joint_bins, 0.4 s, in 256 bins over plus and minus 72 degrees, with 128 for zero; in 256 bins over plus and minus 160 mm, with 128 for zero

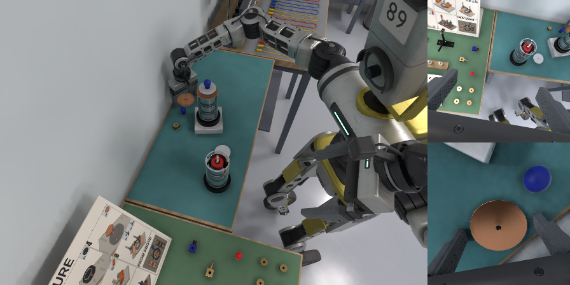R joints 84 64 -104 73 -86 71 -109, 467 -465 13, 0 0 -100, 89 45 0, 92. L joints 147 65 -85 128 -56 88 -139, 291 170 426, 50 -32 -80, -54 -84 0, 110. Torso joints 440. Base. Camera 511 325 867, -11 -53 -84, -98 21 -1

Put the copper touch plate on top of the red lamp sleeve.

128 128 128 128 128 128 128 146 128 128 128 128 128 128 128 255 128 128 128 128
